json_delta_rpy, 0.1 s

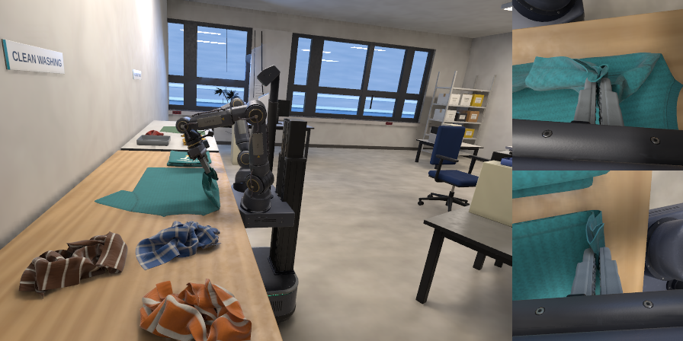R 303 -252 866, -42 0 -91, -91 0 42, 5. L 315 228 945, -45 11 -88, 22 98 0, 3. Base. Camera 376 1491 1318, -21 -94 -28, -98 20 7

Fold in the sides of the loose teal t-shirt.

{"right": {"position": {"x": 3.7, "y": -0.1, "z": -2.4}, "rotation": {"roll": -0.2, "pitch": 1.1, "yaw": 0.0}, "grip": 0.06}, "left": {"position": {"x": 10.6, "y": 1.1, "z": -9.1}, "rotation": {"roll": 0.3, "pitch": 1.4, "yaw": -1.9}, "grip": 0.01}}
